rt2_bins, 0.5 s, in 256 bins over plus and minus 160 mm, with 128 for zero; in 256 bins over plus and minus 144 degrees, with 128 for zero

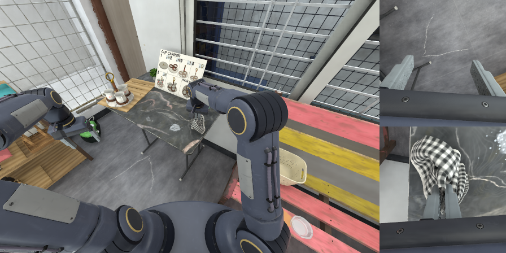R 576 -48 391, 23 -6 -97, 26 96 0, 5. L 372 457 437, 0 0 -100, -42 91 0, 84. Base. Head 0 48. Camera 51 1 898, 67 0 -75, 0 -100 0

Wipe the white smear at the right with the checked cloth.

0 143 178 84 128 127 136 245 128 128 128 128 128 128 61 128 128 128 128 128
